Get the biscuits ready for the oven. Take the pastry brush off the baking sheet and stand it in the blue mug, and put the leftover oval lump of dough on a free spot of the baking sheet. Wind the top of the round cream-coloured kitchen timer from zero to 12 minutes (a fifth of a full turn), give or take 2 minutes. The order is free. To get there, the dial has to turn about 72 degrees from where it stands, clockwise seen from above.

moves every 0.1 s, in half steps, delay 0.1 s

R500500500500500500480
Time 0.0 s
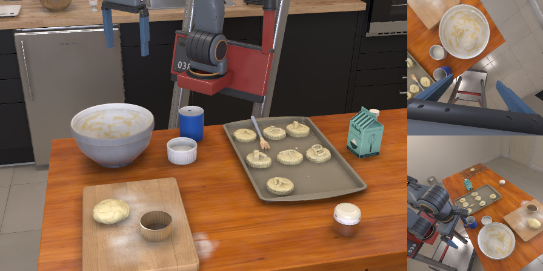C528 R440631638500600501417499556128e501550724

R500502490
R501504473498502501500
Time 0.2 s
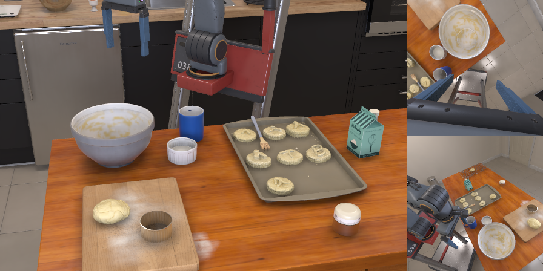C528 R440631638500600501417499556128e501550724

R503510447498504504500
R502514426496506505500
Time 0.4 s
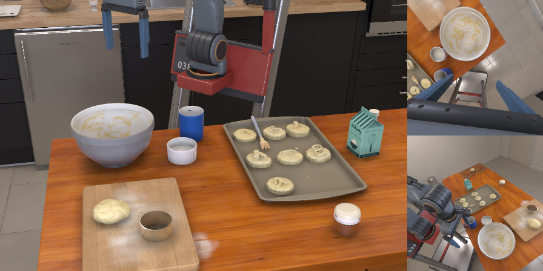C528 R440632635499600501417499556123e500550722

R504522407495506506500
R504524400492508506500
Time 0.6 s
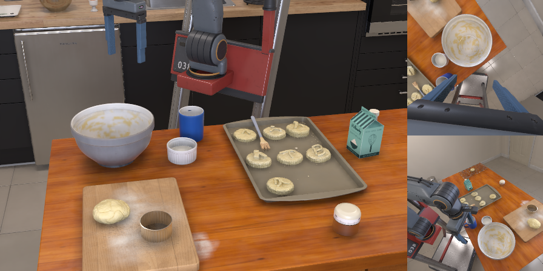C528 R440634626497600500419498558108e498550718

R504528396492508506500
R503530394492508506500
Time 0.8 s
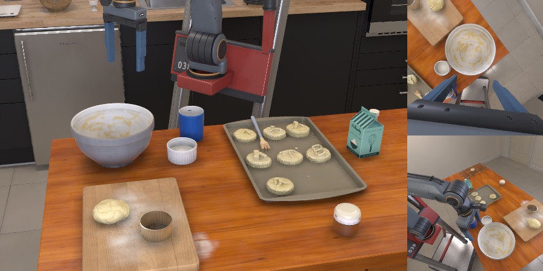C528 R441636615495600497421497561108e494551712

R504532393492508506500
R504532396492508506500
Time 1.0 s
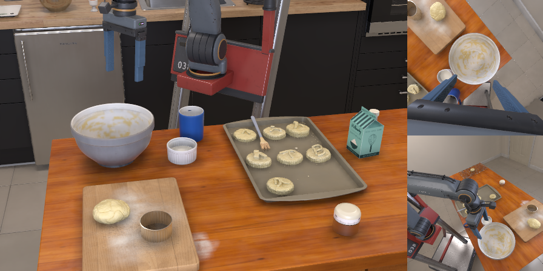C528 R441640604492600495422497563108e491552704

R502534397493506507500
R502536397493506507500
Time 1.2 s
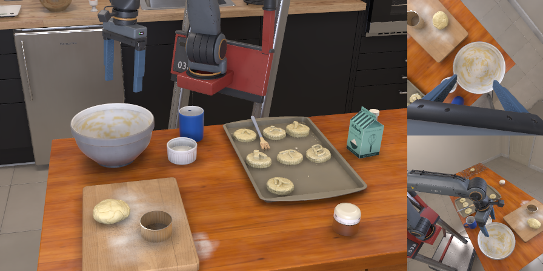C528 R442643593490599494424497565108e489554697

R504536396492508506500
R505536397492508506500
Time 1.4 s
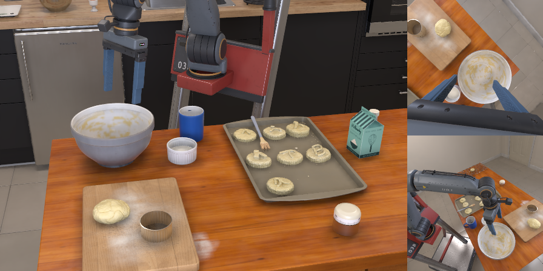C528 R442647582487599492426496567108e487557688

R502538397490508507500
R503540398490506507500
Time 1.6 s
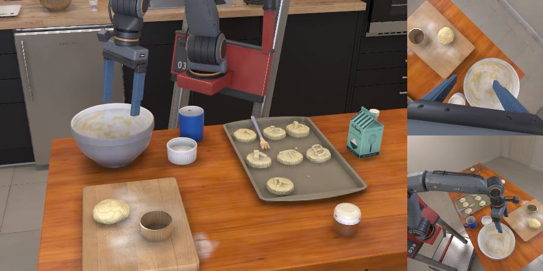C528 R443651572485598490428496569108e486560680

R503542398492506506500
R503542398492506506500
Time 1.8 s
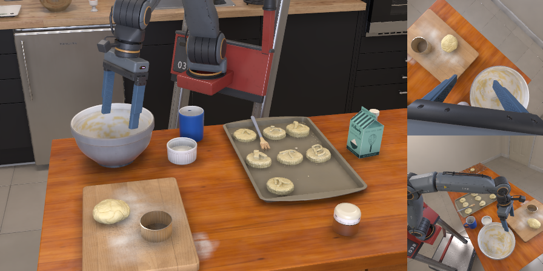C528 R443655561483598488430496571108e485564672

R501542400492508506500
R503542398489508505500
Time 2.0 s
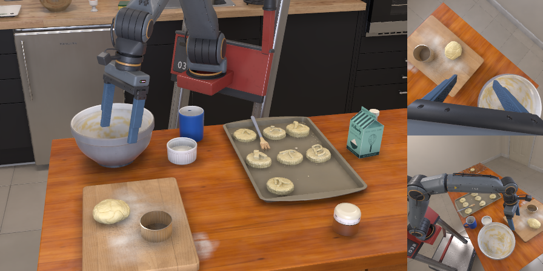C528 R443660551480597486432497573108e484570663

R501548400491506504500
R501546402492506506500
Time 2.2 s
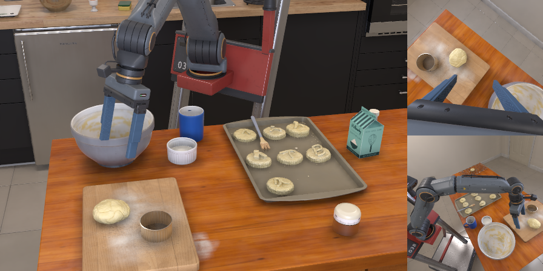C528 R444665540478596484434498575108e483576655

R503548406492506506500
R502546411492506506500
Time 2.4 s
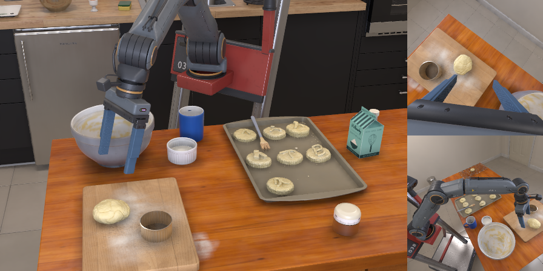C528 R444670530476596483436498577108e483584647

R501538427493504505500
R502528446493504505500
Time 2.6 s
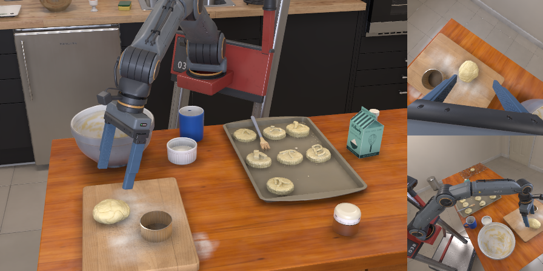C528 R445675521474595481438499578108e483593640

R498514470
R498506487
